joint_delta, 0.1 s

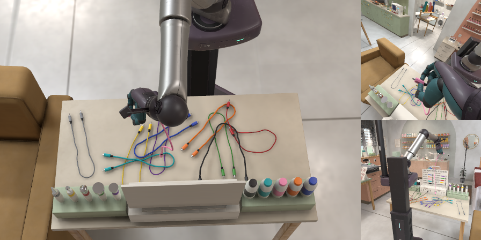R joints 41 41 31 59 129 -114 -16, 467 -335 1375, 2 -37 -93, -100 -6 0, 1, tips 18 35 105, 19 57 107, 7 45 63, -10 43 56, -22 42 51. Torso joints 915. Base. Camera 1097 -319 2581, -44 8 -90, 22 98 -1

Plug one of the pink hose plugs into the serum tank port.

R500500500500500500500499t502518490i504481487m500500500r500500500l501500501 B500500500
